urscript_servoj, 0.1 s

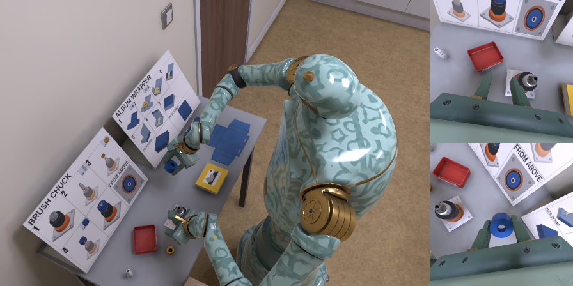R joints 53 37 -77 109 51 -82 -131, 487 -120 944, 54 15 -83, 66 -69 30, 43. L joints 36 37 -68 109 34 -67 -116, 460 103 901, 58 -28 -76, -45 -89 -1, 39. Torso joints 429. Base. Camera 298 652 2137, 2 -60 -80, -100 -4 1
servoj([0.9192, 0.6539, -1.3396, 1.9055, 0.8876, -1.4264, -2.2797]) # right
rq_move(156) # right
servoj([0.6237, 0.6543, -1.1834, 1.9049, 0.5916, -1.1672, -2.0317]) # left
rq_move(164) # left
set_torso([0.429])
set_base([0.000, 0.000, 0.0000])

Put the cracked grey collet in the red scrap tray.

rq_move(178) # right
servoj([0.6260, 0.5580, -1.1865, 1.9386, 0.5735, -1.2930, -1.9545]) # left
set_base([0.000, 0.000, -0.0001])
